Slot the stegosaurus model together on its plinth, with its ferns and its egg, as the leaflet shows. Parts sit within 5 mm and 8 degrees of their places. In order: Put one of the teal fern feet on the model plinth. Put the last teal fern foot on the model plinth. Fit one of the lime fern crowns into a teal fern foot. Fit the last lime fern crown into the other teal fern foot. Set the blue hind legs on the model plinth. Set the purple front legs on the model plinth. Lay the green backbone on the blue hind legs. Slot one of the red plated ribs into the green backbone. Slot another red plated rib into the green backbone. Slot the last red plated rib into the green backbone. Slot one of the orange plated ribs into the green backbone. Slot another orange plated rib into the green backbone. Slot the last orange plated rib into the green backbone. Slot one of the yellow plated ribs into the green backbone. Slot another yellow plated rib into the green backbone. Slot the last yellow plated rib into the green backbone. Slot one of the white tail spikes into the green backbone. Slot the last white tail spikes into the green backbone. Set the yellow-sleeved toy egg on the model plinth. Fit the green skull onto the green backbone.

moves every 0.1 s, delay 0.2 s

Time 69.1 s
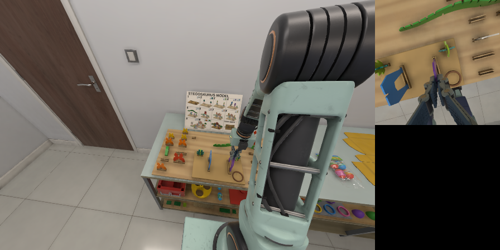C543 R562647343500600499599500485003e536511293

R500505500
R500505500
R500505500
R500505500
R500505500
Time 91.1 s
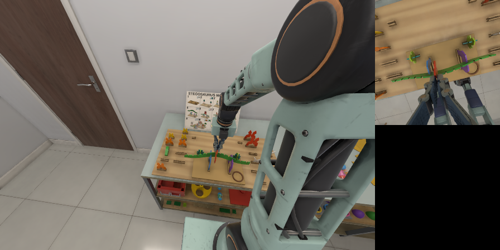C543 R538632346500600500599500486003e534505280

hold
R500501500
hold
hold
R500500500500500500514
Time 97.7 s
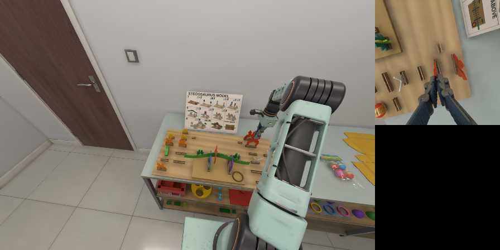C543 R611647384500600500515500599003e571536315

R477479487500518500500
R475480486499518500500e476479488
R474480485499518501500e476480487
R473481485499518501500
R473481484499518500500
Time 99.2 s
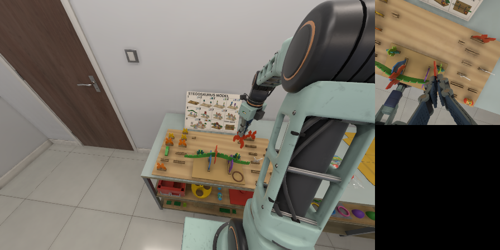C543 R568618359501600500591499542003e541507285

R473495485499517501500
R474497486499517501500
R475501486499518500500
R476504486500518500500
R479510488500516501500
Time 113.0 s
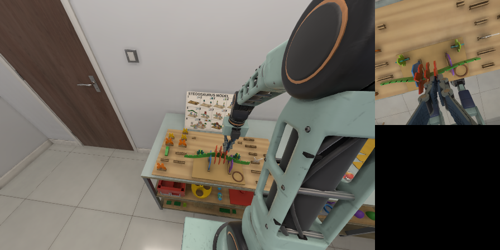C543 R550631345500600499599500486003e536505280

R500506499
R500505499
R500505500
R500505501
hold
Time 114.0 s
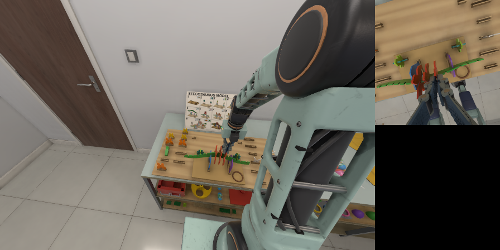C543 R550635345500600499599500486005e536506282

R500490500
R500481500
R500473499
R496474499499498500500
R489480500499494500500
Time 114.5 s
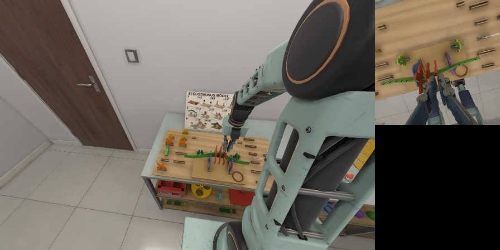C543 R550628345500600499599500486008e536504277

R481489500500490500514
R475495499500485500500
R470499498500482500500
R467502499500482500500
R465504498500482500500
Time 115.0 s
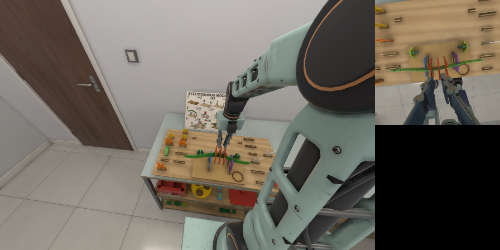C543 R539622345500600499600500508022e535503272

R463505498500482500500
R462506499500482500500
R462507499500482500500
R461508498500482501500
R460508498500482501500
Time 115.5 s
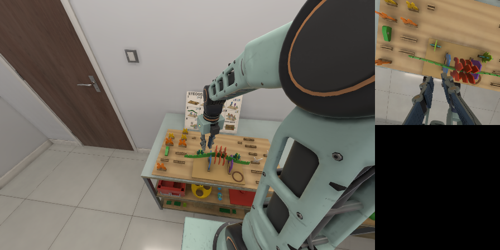C543 R520625344501600499591499540022e531504274

R461509498500482501500
R461510498500481501500
R461511498500482501500
R460511499501482500500
R461512498501482500500
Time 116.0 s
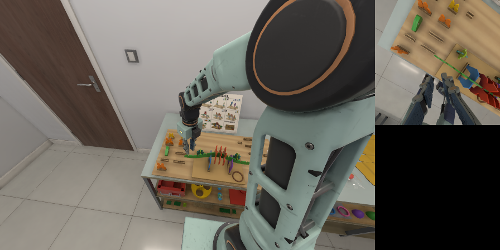C543 R498630343501600499572500569022e526506280

R461512498500482501500
R462513498500482501500
R464514499500482501500e482510513
R465515498500482501500
R466515498500482501500
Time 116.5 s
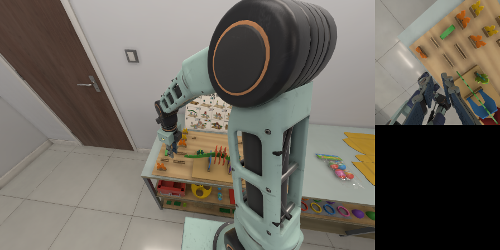C543 R478637342501600500545500589022e517511288

R470515499501482500500
R473517499501483500500
R480516499500488501500
R488513500500494501500
R495509500
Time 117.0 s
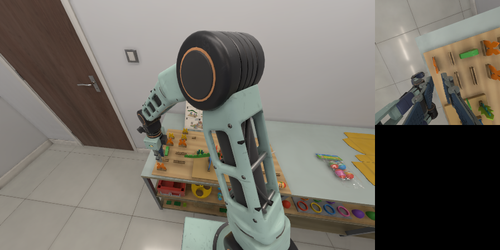C543 R463645342501600500516500599022e509517295

hold
hold
hold
hold
R500504500
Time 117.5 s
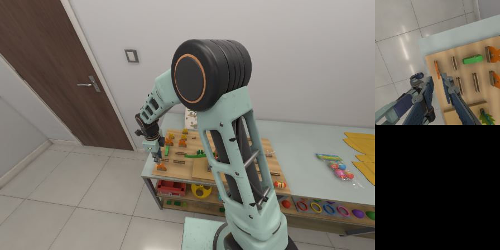C543 R461647342500600500514500599022e508518297

R500509500
R501515500
R501519500
R500519500
R500515500
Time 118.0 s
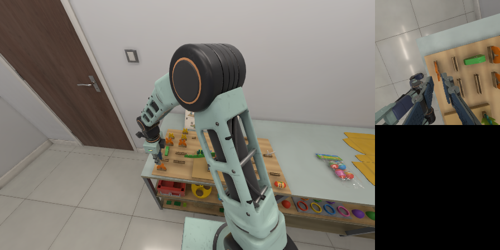C543 R462653342500600500514500599022e506521299

R500510500
R500507500
R500504500
hold
hold
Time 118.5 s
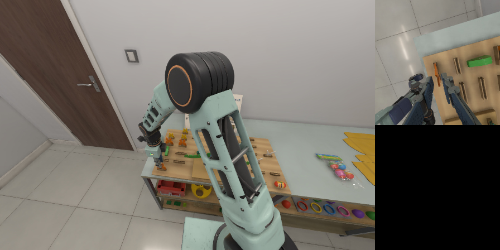C543 R462659342500600500514500599022e504523302

R500499500500500500478
hold
hold
hold
hold
hold
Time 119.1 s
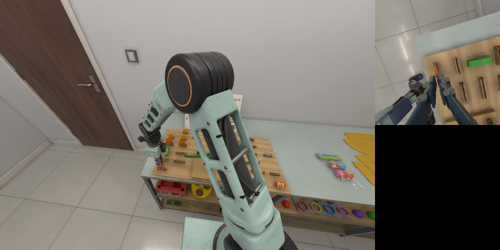C543 R462658342500600500514500599003e504523302

R500499500
R500493500
R501486500
R503478500500501500500
R507474501500504500500
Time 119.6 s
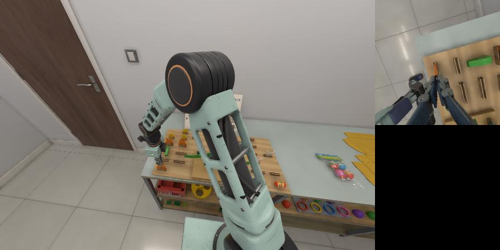C543 R462656342500600500514500599003e505522300

R513475502500510500500
R518480502500515500500
R522483502499518500500
R525484502499519500500
R526484504500519500500
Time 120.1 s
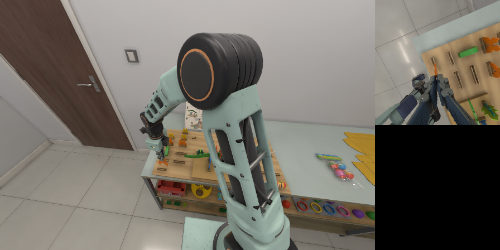C543 R468644343500600501531500595003e512515293

R528485503500519499500
R528486503499518499500
R528486503499518499500
R529486504500519500500
R530488503500519500500
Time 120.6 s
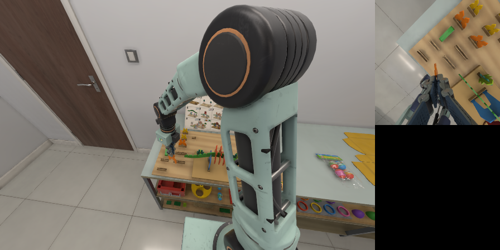C543 R483636344500600500562500578003e519510286

R529489503500519500500
R529489504500519499500
R530489503499518499500
R530490502499518500500
R529491503500519500500
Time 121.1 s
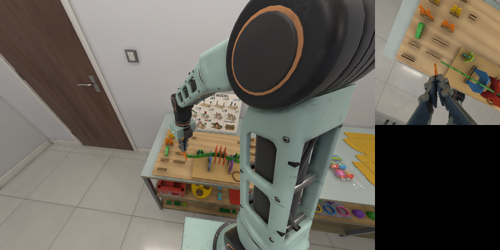C543 R498629346500600500586500551003e525506280

R528492503500519499500
R528494503500519499500
R527495503500518500500
R526496503500518500500
R524498503499518500500
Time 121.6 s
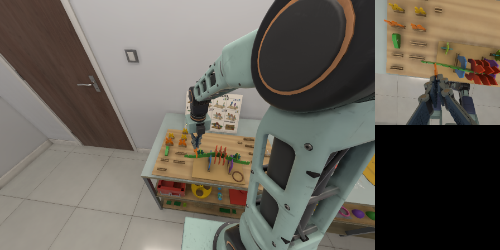C543 R514625347500600500598500518003e529505277

R522501502499518499500
R519505502500516499500
R512508501500510499500
R506510501
R502507501
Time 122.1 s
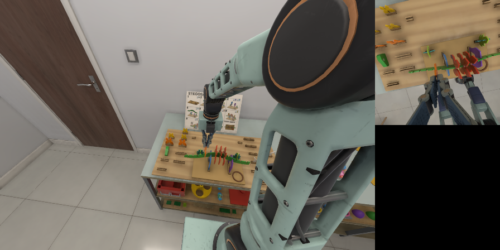C543 R525626348500600499599499487003e530505278

hold
hold
R500500500501500501500
hold
hold
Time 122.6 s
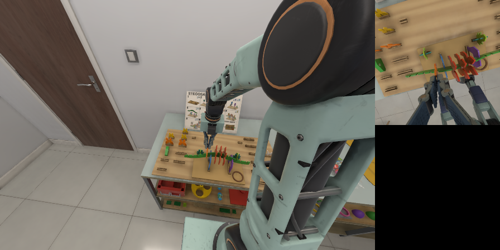C543 R526628349501600499599499486003e530505279

R500500500
R500501500
R501502500500499500500
R501503500
R500504500
R500504499
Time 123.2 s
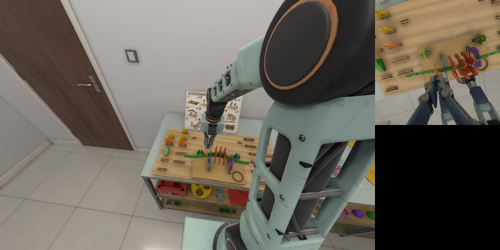C543 R527629348500600499599500486003e531505279

R500505499
R500506500
R500506500
R500505500
R500505500
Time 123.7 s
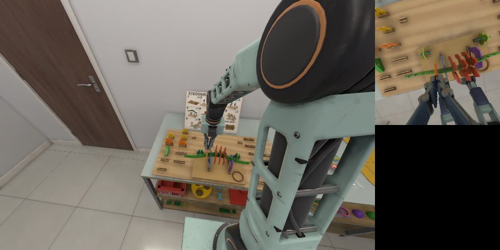C543 R527631348500600499599500486003e530506281

R500506500
R500506500
R500505500
R500505500
R500505500
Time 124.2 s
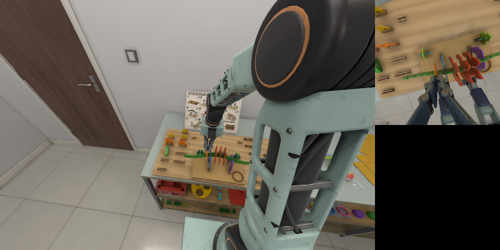C543 R527634348500600499599500486003e530507283

R500505500
R500505500
R500505500
R500503500
hold
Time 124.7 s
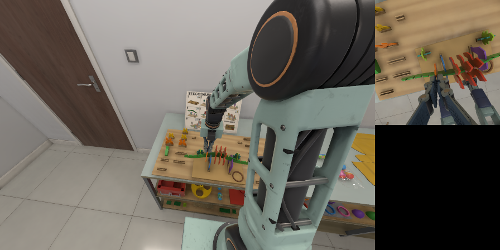C543 R527637348500600499599500486003e529507285

hold
R500500500500500500514
R500500500500500500503
R500497500
R500490500
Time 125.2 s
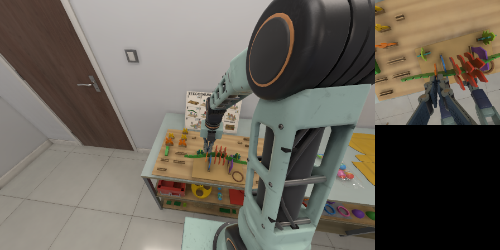C543 R527638348500600499599500486011e529507285

R500480500
R500471500
R498469501
R495474503
R486483510500500499540
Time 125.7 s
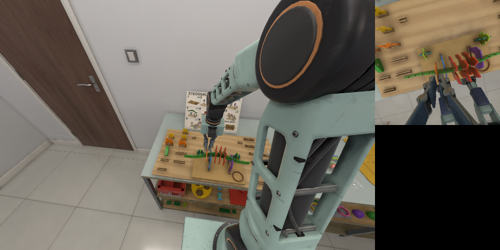C543 R526628348500600500599500486008e531505278

R475492517500500500540
R465500524500500500540
R459506528500500500539
R457511530
R457513530
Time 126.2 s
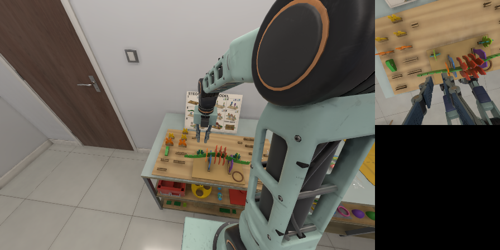C543 R514622357501600500599499486038e526508285

R458515529e476519529
R459516528e475521528
R459518528
R460519528
R461521528
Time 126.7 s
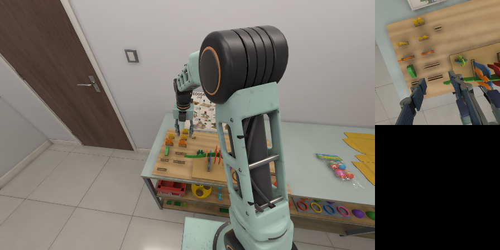C543 R492630373501600499599499486057e513519302

R462523527
R467523523
R474522518501501501500
R482519513
R491515507
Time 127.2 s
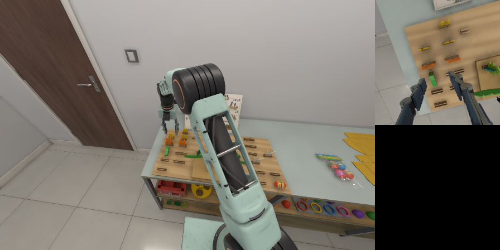C543 R472642386501600499599499486057e502536315

R497509503
R499504501
hold
hold
hold
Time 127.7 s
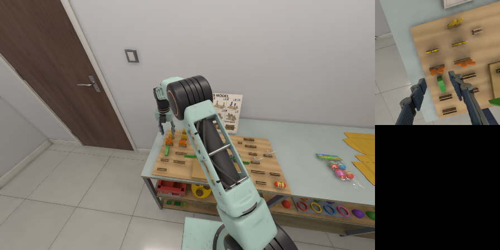C543 R468647389501600500599499485057e500540317

R501505500
R500511500
R500519500
R500524501
R500524500500499500500
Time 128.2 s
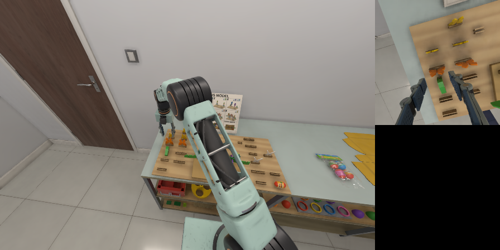C543 R468652389500600500599500485057e500542318

R500519500
R500513500
R500509500
R500504500
R500501500
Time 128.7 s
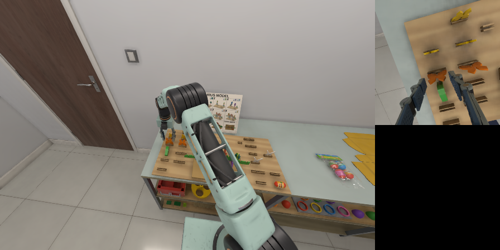C543 R468661389500600500599500486057e499546320

hold
R500500500500500500477
hold
hold
hold
hold
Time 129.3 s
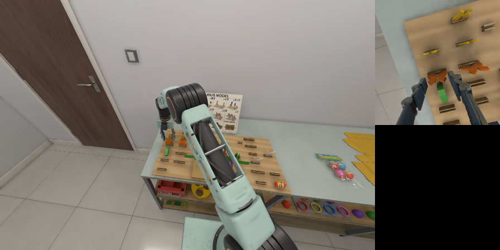C543 R468662389500600500599500486043e499546321

hold
R500496500
R500490500
R502481499
R505473498500501500500
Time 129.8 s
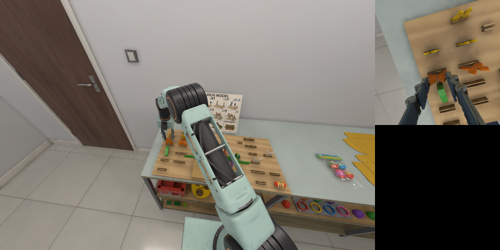C543 R468660389500600500599500486042e499545320

R511468494500505500500
R519469490500512500500
R526470487499517500500
R531471485499518500500
R534472483499518500500
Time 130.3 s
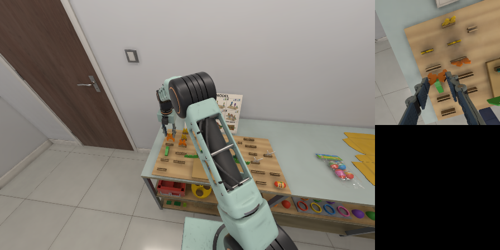C543 R474645386500600501597500474042e504533313

R536472482499519499500
R537473481499519499500
R538474481499519500500
R538475481499518500500
R539477481499518499500
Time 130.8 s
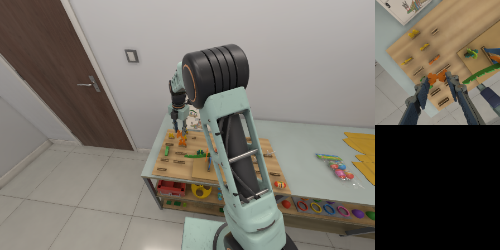C543 R493630376500600500582500443042e513518299

R539478481499518499500
R539479480499518499500
R539480480499518500500
R539482481499519500500
R540484481499519499500
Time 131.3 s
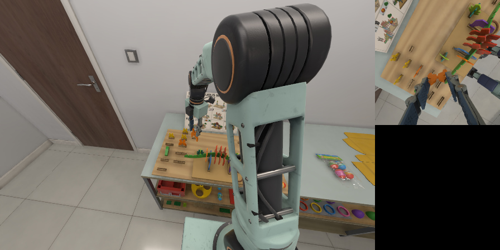C543 R514618366500600500558500418042e523509286

R540486480499518499500
R538488480500518499500
R537490482500518500500
R536494483499518500500
R535498483499518500500
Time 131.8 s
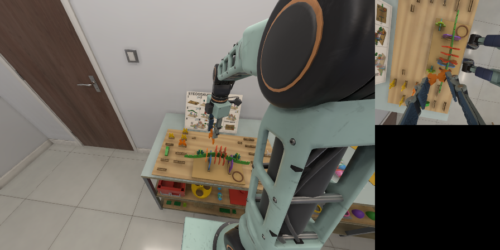C543 R535610355500600500526500403042e531504274

R533503483499519499500
R531510484500518499500
R525520488500515499500
R517531492500510500500
R510536496
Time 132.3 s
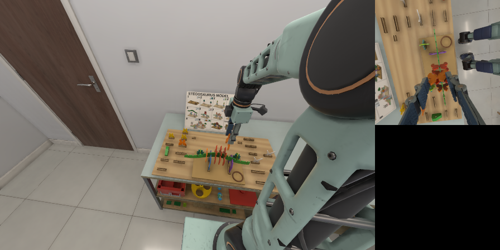C543 R553612346500600499492499400042e535503271

R504536498500501499500
R501529499
R499520500
R500510501
R500504500
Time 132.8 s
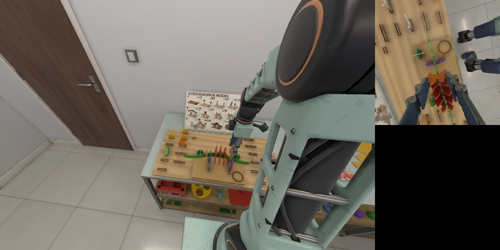C543 R556630344500600499486499401042e533506280

hold
hold
hold
R499501500
R498502501500499500500
R497503501
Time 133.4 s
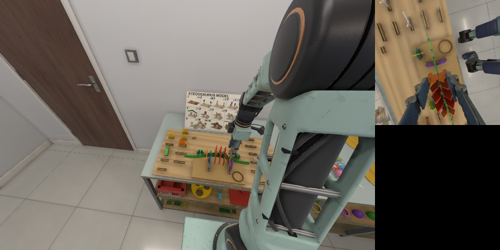C543 R556631344501600499486499401042e533506281

R498504501
R499505500
R500505500
R500505500e496502504
R500505500
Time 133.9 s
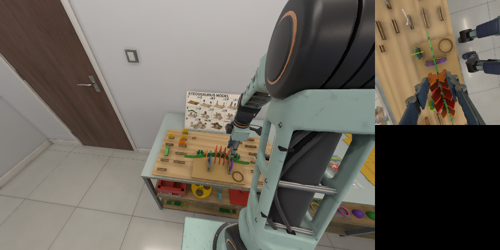C543 R555633344500600499487499401042e532506283

R500506500
R501505500
R500505500
R500505500
R500506500
